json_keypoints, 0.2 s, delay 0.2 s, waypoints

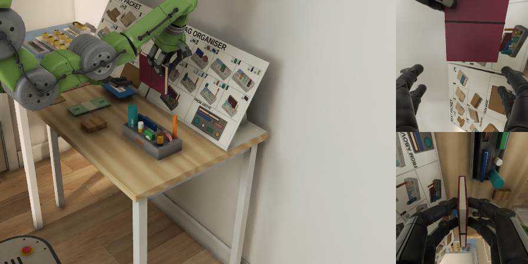R 595 -46 218, -5 34 -94, -99 -14 0, 9, tips 18 -11 146, 18 14 146, -18 13 146, -18 -11 146. L 533 80 199, 99 13 -1, -1 -1 -100, 122, tips 18 69 146, 18 -69 147, -18 -69 146, -18 69 147. Base. Camera -134 -1261 878, 50 69 -53, 83 -56 6
{"right": {"points": [601.1, -86.1, 330.7, 609.6, -43.7, 217.9, 581.3, -47.6, 217.9], "thumb": [18.4, -10.9, 146.3], "index": [18.4, 13.6, 146.0], "middle": [-18.4, 13.3, 146.1], "ring": [-18.4, -11.4, 146.1]}, "left": {"points": [414.2, 64.5, 200.3, 532.7, 79.4, 128.5, 533.7, 80.2, 270.4], "thumb": [18.4, 69.2, 146.3], "index": [18.4, -68.6, 146.7], "middle": [-18.4, -68.7, 146.4], "ring": [-18.4, 69.1, 146.7]}, "base": [0.0, 0.0, 0.000]}

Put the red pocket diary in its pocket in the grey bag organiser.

{"right": {"points": [586.6, -123.3, 304.0, 590.4, -81.7, 191.1, 570.6, -84.5, 191.1], "thumb": [18.4, 11.9, 134.1], "index": [18.4, -16.9, 128.7], "middle": [-18.4, -17.1, 128.7], "ring": [-18.4, 18.3, 128.4]}, "left": {"points": [395.6, 88.9, 209.4, 514.5, 104.4, 138.1, 514.6, 105.0, 280.4], "thumb": [18.4, 69.1, 146.3], "index": [18.4, -68.7, 146.6], "middle": [-18.4, -68.3, 146.3], "ring": [-18.4, 69.0, 146.8]}, "base": [0.1, -0.1, 0.000]}
